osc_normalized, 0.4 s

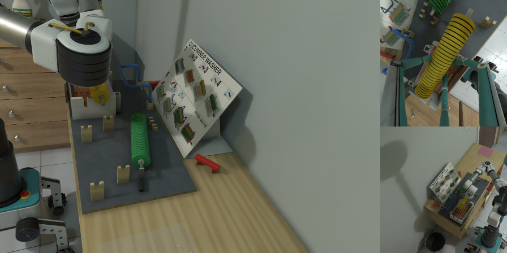R 380 -110 144, 26 -1 -97, -97 4 -26, 53, tips 0 -42 199, 21 18 198, -23 18 198. Base. Camera 245 -1051 635, 42 71 -57, 90 -41 16

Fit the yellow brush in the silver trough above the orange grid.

[0.093, 0.411, -0.034, 0.000, 0.000, 0.000, 0.56, 0.000, 0.000, 0.000, 0.005, -0.008, -0.004, 0.000, 0.000, 0.000, 0.000, 0.000, 0.000]
